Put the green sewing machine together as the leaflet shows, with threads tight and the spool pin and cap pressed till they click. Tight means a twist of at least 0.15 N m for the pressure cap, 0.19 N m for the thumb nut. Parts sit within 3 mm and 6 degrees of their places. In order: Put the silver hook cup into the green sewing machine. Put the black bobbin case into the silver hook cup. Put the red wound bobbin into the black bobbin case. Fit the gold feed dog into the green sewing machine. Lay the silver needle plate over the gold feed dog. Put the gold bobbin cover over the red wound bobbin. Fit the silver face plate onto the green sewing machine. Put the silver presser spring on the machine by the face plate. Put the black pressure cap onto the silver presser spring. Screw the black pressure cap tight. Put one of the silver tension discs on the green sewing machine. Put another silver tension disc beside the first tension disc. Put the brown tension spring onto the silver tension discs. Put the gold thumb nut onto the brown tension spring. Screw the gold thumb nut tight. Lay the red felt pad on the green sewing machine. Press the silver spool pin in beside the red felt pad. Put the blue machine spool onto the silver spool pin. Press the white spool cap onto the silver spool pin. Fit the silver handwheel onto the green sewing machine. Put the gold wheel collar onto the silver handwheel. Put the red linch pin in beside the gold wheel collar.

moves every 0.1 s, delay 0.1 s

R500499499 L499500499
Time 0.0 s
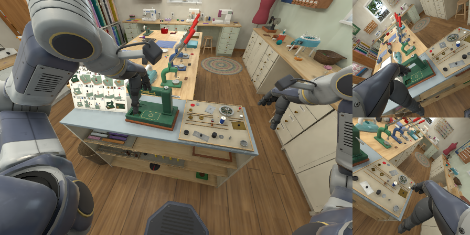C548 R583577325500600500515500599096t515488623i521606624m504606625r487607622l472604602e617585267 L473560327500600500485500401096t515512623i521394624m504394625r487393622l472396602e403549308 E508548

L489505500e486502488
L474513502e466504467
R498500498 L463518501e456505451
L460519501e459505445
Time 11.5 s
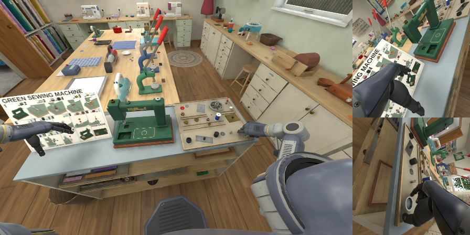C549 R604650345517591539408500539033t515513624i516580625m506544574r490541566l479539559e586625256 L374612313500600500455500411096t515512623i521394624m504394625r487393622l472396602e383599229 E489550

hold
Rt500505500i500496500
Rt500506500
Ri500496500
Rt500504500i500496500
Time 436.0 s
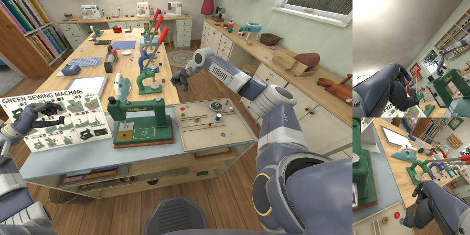C549 R507606394500600499425500566020t516522606i517571607m506543574r490540566l479539559e580566322 L388588332568541561471591471012t517472606i517434608m506457574r490460566l479461559e395613245 E489550

R523541520501498500500
R519544514
R515545511500499500500
R513545509500498500500
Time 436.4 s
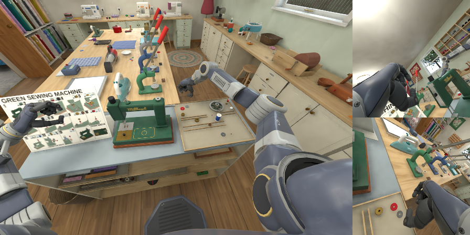C549 R516625402500600500424500565020t516522606i517571607m506543574r490540566l479539559e579575321 L388588332568541561471591471012t517472606i517434608m506457574r490460566l479461559e395612245 E489550

R512542508e486516500
R511537507501499499500
R510528506
R508521504
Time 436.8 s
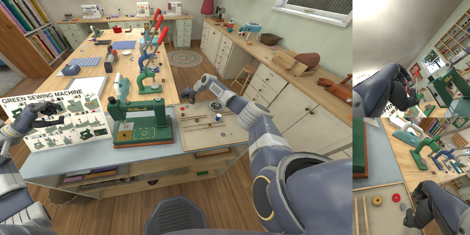C549 R522644407500600500422501563020t516522606i517571607m506543574r490540566l479539559e572584321 L388588332568541561471591471012t517472606i517434608m506457574r490460566l479461559e395613245 E489550

R505513501
R503507500
hold
hold
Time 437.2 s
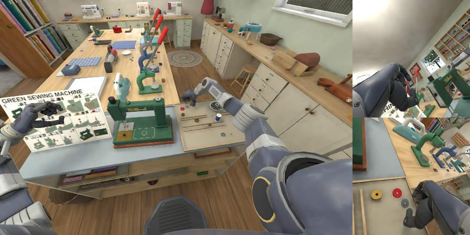C549 R523648407500600500422500563020t516522606i517571607m506543574r490540566l479539559e570586321 L388588332568541561471591471012t517472606i517434608m506457574r490460566l479461559e395613245 E489550

hold
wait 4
R500499498
hold
hold
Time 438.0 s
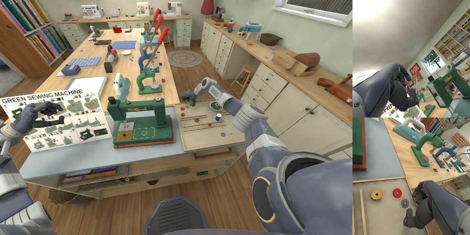C549 R523648407501600500422500563020t516522606i517571607m506543574r490540566l479539559e570586321 L388588332568541561471591471012t517472606i517434608m506457574r490460566l479461559e395612245 E489550

R500499499
hold
R500500498
R500504497
R499508496
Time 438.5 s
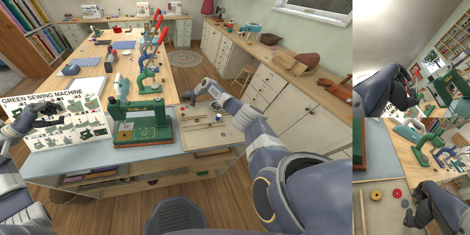C549 R523648407501600500422500563020t516522606i517571607m506543574r490540566l479539559e570586321 L388588332568541561471591471012t517472606i517434608m506457574r490460566l479461559e395612245 E489550

R499509496
R499509497
R499508498
R499506498
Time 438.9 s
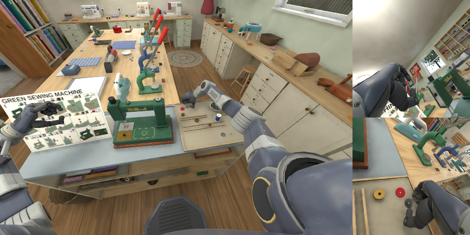C549 R522652407501600500422501563020t516522606i517571607m506543574r490540566l479539559e569588320 L388588332568541561471591471012t517472606i517434608m506457574r490460566l479461559e395613245 E489550

R500504498
R500502499
hold
hold
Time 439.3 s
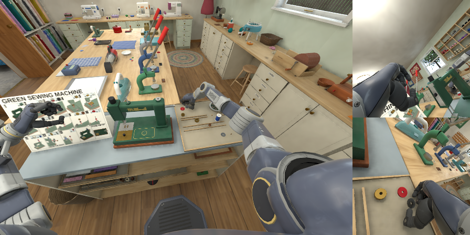C549 R522655407501600500422501563020t516522606i517571607m506543574r490540566l479539559e567589320 L388588332568541561471591471012t517472606i517434608m506457574r490460566l479461559e395613245 E489550

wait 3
R501499499
R501499500
R501500499
hold
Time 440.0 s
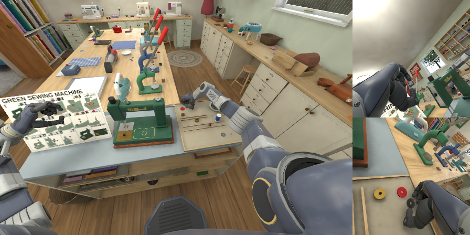C549 R522655407501600500422500563020t516522606i517571607m506543574r490540566l479539559e567589321 L388588332568541561471591471012t517472606i517434608m506457574r490460566l479461559e395613245 E489550

hold
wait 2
Rt501505500i501495500
hold
hold
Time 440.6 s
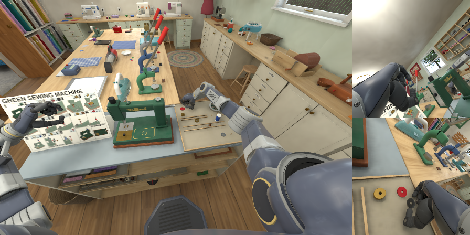C549 R522655407501600500422500563019t516523606i517570607m506543574r490540566l479539559e567589320 L388588332568541561471591471012t517472606i517434608m506457574r490460566l479461559e395613245 E489550

Ri500495500
Rt500501500
Rt500502500i500495500
Rt500500499i500499499
Rt500502498i501497498m500500498r500500498l500500498
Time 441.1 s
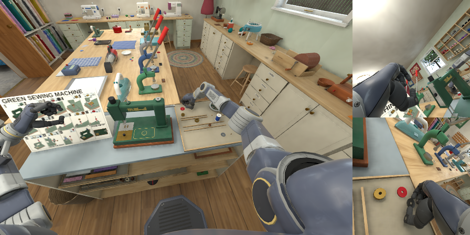C549 R522655407501600500422500563012t517527607i517565608m506543574r490540566l479539559e567589320 L388588332568541561471591471012t517472606i517434608m506457574r490460566l479461559e395613245 E489550

Rt500503498i501496498m500500497r500500497l501500497
Rt500505499i501495498m500500497
Rt500504499m500500497r500500497l501501497
Rm500500497r500500497
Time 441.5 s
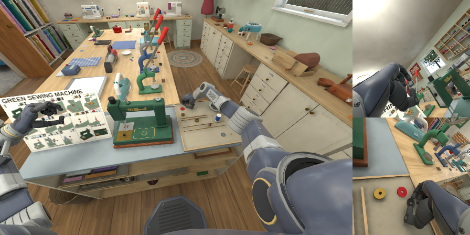C549 R522655407501600500422500563012t517527606i518565608m506543571r490540563l479539557e567589320 L388588332568541561471591471012t517472606i517434608m506457574r490460566l479461559e395613245 E489550

Rm500500497l500500498
Rm500500497r500500497l500500498
hold
Rm500500497r500501497l500501498
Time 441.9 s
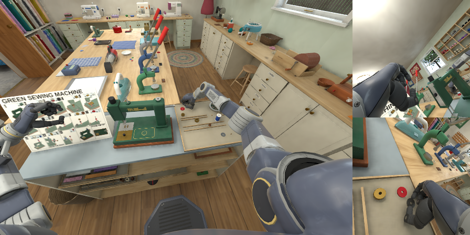C549 R522655407501600500422501563012t517527607i518565608m506543567r490540560l479540554e567589321 L388588332568541561471591471012t517472606i517434608m506457574r490460566l479461559e395613245 E489550

hold
R501498499
R501496498m500501498r500501499l500501499
R501493498
R501491499
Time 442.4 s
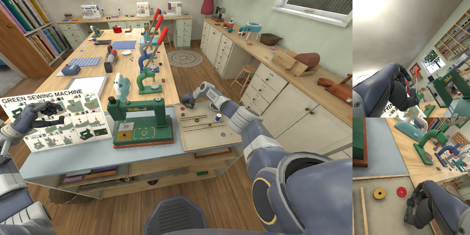C549 R522654407501600500422501563012t518527607i518565608m506544564r490541557l479541552e567589320 L388588332568541561471591471012t517472606i517434608m506457574r490460566l479461559e395612245 E489550

R500489499m500501499r500501499l500500499
R501489498
R502492498
R501496499
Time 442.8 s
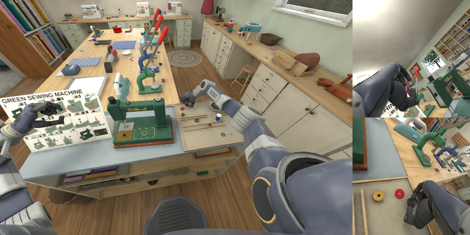C549 R522650407501600500422500563013t518527607i518565608m506545562r490542556l478542551e569587320 L388588332568541561471591471012t517472606i517434608m506457574r490460566l479461559e395612245 E489550

hold
hold
hold
R500495498
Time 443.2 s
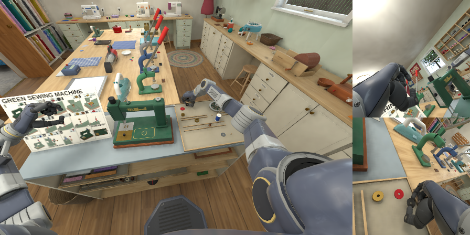C549 R522650407501600500422501563013t518527607i518565608m506545562r490542556l478542551e569587321 L388588332568541561471591471012t517472606i517434608m506457574r490460566l479461559e395612245 E489550

R499490497
R498482496e507491502
R497476495e509488502
R496469493e510487501
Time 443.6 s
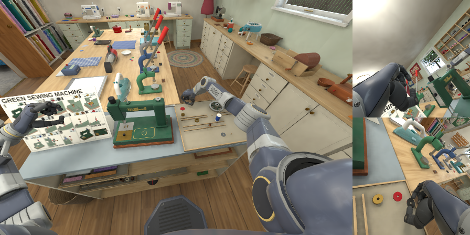C549 R521644406501600500422500563013t518527607i518565608m506545562r490542556l478542551e571585321 L388588332568541561471591471012t517472606i517434608m506457574r490460566l479461559e395612245 E489550

R493464490e510486501
R492460490e509483502
R492458491e506481503
R493457492e504480503
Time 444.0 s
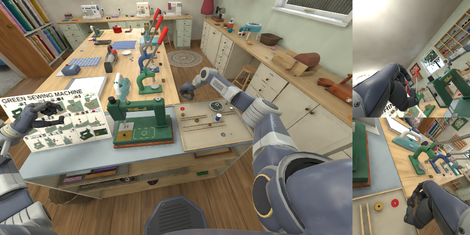C549 R517628403501600500422500563013t518527607i518565608m506545562r490542556l478542551e577579321 L388588332568541561471591471012t517472606i517434608m506457574r490460566l479461559e395612245 E489550

R493457491e503480503
R489460488e502481503
R483463485e499482503
R478467481e497484503
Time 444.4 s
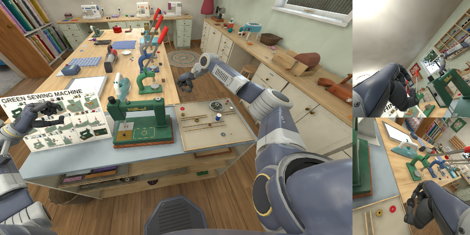C549 R513610399501600500422500563013t518527607i518565608m506545562r490542556l478542551e580570322 L388588332568541561471591471012t517472606i517434608m506457574r490460566l479461559e395612245 E489550

R475470478500499501500e497484503
R474472477
R474471477
R473471477
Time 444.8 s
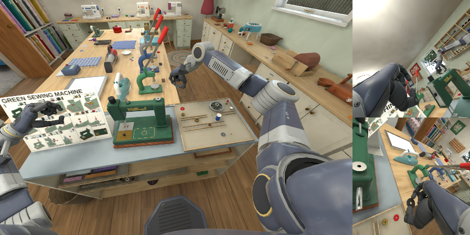C549 R502597390500600500422500562013t518527607i518565608m506545562r490542556l478542551e579563323 L388588332568541561471591471012t517472606i517434608m506457574r490460566l479461559e395612245 E489550

R473472477
R472472477e485481505
R472473477e485480504
R471478478e481483505
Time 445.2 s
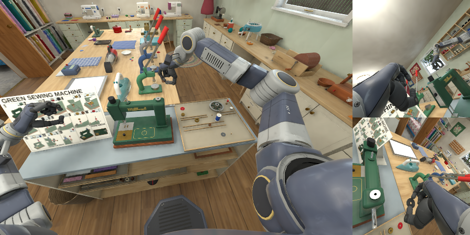C549 R487584379500600500422500562013t518527607i518565608m506545562r490542556l478542551e573553325 L388588332568541561471591471012t517472606i517434608m506457574r490460566l479461559e395612245 E489550

R469484479e478487505
R466494479e476492505
R464500479e474496505
R462503479e472497504
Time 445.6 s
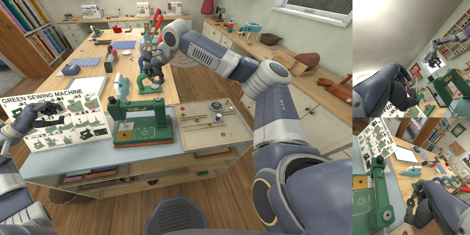C549 R474580371500600500422500562013t518527607i518565608m506545562r490542556l478542551e566549326 L388588332568541561471591471012t517472606i517434608m506457574r490460566l479461559e395613245 E489550

R462503479e471497503
R463502478e469497503
R464502478e469497501
R468505480e471499500
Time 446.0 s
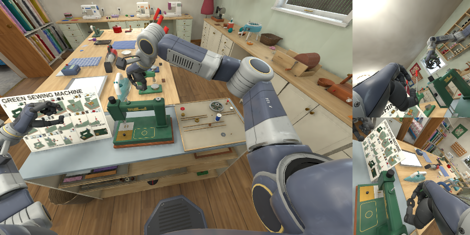C549 R457582362500600500422500562013t518527607i518565608m506545562r490542556l478542551e554548328 L388588332568541561471591471012t517472606i517434608m506457574r490460566l479461559e395613245 E489550

R472508484e475502499
R479511489
R485513493
R491510496
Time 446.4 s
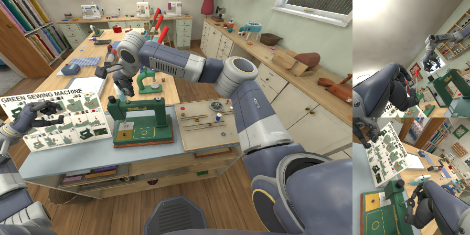C549 R445586356500600500422500562013t518527607i518565608m506545562r490542556l478542551e542548327 L388587332568541561471591471012t517472606i517434608m506457574r490460566l479461559e395612245 E489550

R496505497
R499502498
hold
hold
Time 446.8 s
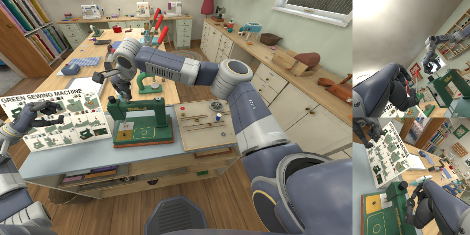C549 R443588356500600500422500562013t518527607i518565608m506545562r490542556l478542551e541549327 L388587332568541561471591471012t517472606i517434608m506457574r490460566l479461559e395612245 E489550

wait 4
R503499499
hold
hold
hold
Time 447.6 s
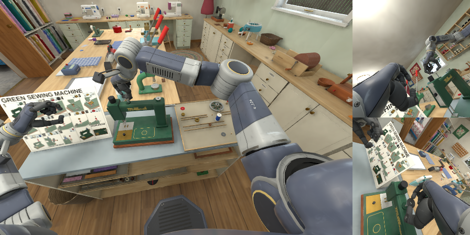C549 R443588356500600500422500562013t518527607i518565608m506545562r490542556l478542551e541549327 L388587332568541561471591471012t517472606i517434608m506457574r490460566l479461559e395612245 E489550

R502501500
R503502501
R503503501
R503502501
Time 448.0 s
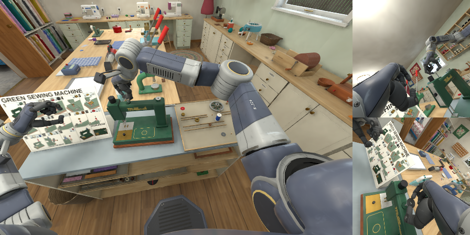C549 R444588356500600500422500562013t518527607i518565608m506545562r490542556l478542551e542549327 L388588332568541561471591471012t517472606i517434608m506457574r490460566l479461559e395612245 E489550

hold
R502500499
hold
hold
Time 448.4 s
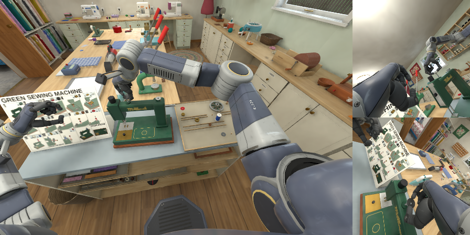C549 R444589356500600500422500562013t518527607i518565608m506545562r490542556l478542551e542550328 L388587332568541561471591471012t517472606i517434608m506457574r490460566l479461559e395612245 E489550

hold
R501499499
R500499499
R500500499
R500502499
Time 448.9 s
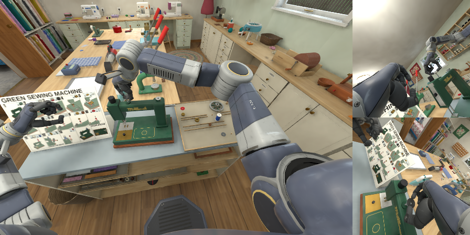C549 R444589356500600500422500562013t518527607i518565608m506545562r490542556l478542551e541550328 L388587332568541561471591471012t517472606i517434608m506457574r490460566l479461559e395612245 E489550

R501502499
R502502499
hold
hold
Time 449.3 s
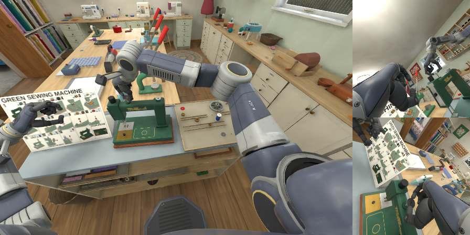C549 R443590357500600500422500562013t518527607i518565608m506545562r490542556l478542551e541551328 L388587332568541561471591471012t517472606i517434608m506457574r490460566l479461559e395612245 E489550

hold
hold
hold
R501502499
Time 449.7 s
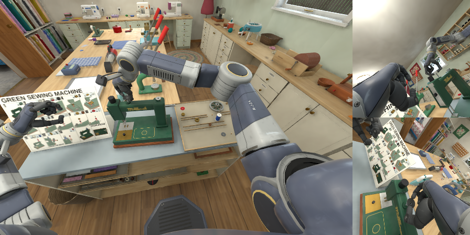C549 R443590357500600500422500562013t518527607i518565608m506545562r490542556l478542551e542551328 L388588332568541561471591471012t517472606i517434608m506457574r490460566l479461559e395612245 E489550

R501504499
R501506499
R501507498
R502507499
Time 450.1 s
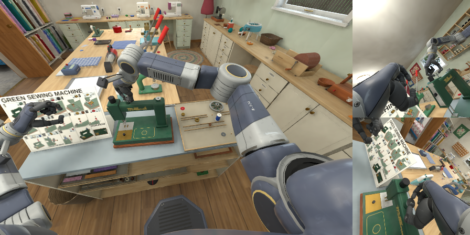C549 R443593356500600500422500562013t518527607i518565608m506545562r490542556l478542551e541552328 L388587332568541561471591471012t517472606i517434608m506457574r490460566l479461559e395612245 E489550

R502506499
R501506499
R500505499
hold
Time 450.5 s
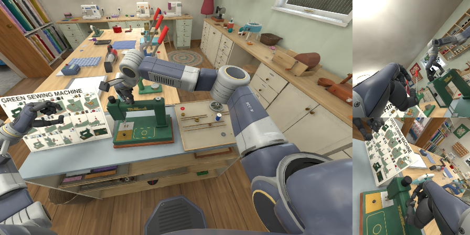C549 R443596356500600500422500562013t518527607i518565608m506545562r490542556l478542551e541554328 L388587332568541561471591471012t517472606i517434608m506457574r490460566l479461559e395612245 E489550

hold
hold
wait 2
R502499500t500502499i500497499
Rt500500499i500499500e500497500
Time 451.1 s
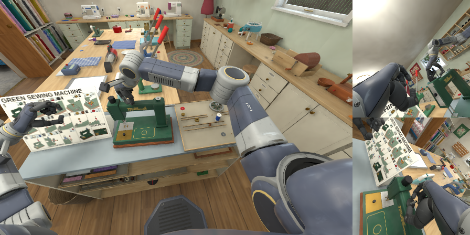C549 R443596357500600500422500562013t518527607i518565608m506545562r490542556l478542551e541554328 L388587332568541561471591471012t517472606i517434608m506457574r490460566l479461559e395612245 E489550

Rt500498500i500502500
Rt499497500i500503500
Rt499495501i499505500
Rt499495500i499506500m500499504r500498502l500499501
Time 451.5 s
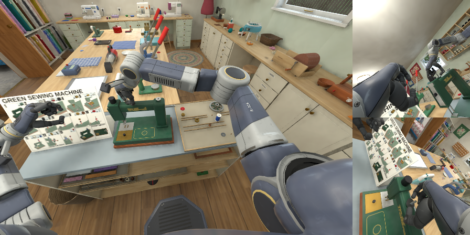C549 R443597357500600500422500562017t517524607i517568608m506545562r490542556l478542551e542554328 L388588332568541561471591471012t517472606i517434608m506457574r490460566l479461559e395613245 E489550

Rm500499506r500498506l501498505
Rt500499499l500499504
Rm500500506l501498504
Rm500500506r500500502l500499504
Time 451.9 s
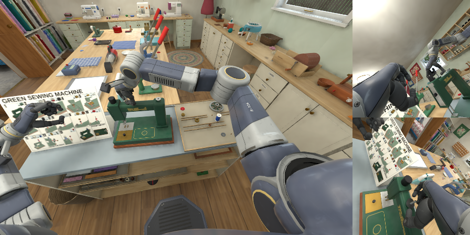C549 R443597357500600500422500562022t517521607i517572608m506544569r490540562l478540555e542554328 L388588332568541561471591471012t517472606i517434608m506457574r490460566l479461559e395613245 E489550

R502498499r500500502l501499504
R503495500r500500502l500501503
R502490500r500500502l500500501
R501485500r500500502l500500501
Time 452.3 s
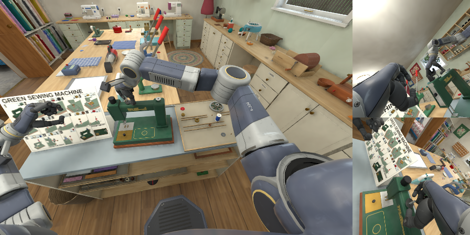C549 R444595357500600500422500562022t517521606i517572608m506544574r490540564l479539559e542553328 L388588332568541561471591471012t517472606i517434608m506457574r490460566l479461559e395613245 E489550

R501486499
hold
Rm500499501
R502499499
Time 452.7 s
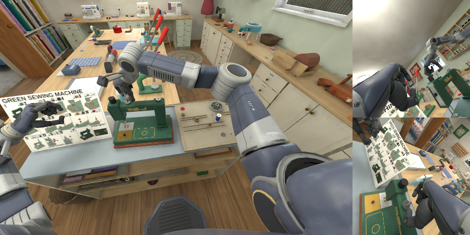C549 R444591357500600500422500562022t517521606i517572608m506544574r490540566l479539560e542551328 L388588332568541561471591471012t517472606i517434608m506457574r490460566l479461559e395613245 E489550

hold
R502495499
R503487499
R506480499
R510475499e503487499
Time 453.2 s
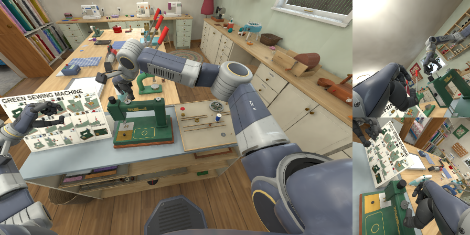C549 R444588357500600500422500562021t517521606i517572608m506543575r490540566l479539560e542550328 L388588332568541561471591471012t517472606i517434608m506457574r490460566l479461559e395613245 E489550

R519478500e513488499
R532486500e526494500
R542493500e536500501
R548495500e542501499
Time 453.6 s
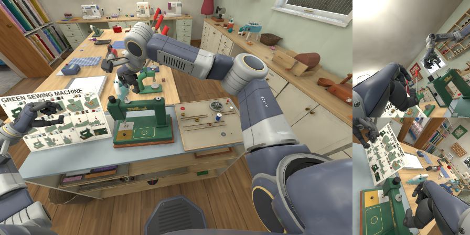C549 R457580357500600500422500562021t517521606i517572608m506543575r490540566l479539560e554546327 L388588332568541561471591471012t517472606i517434608m506457574r490460566l479461559e396612245 E489550

R550497498e544503496
R551498497e543505492
R549497498e542505490
R548497498e539505488
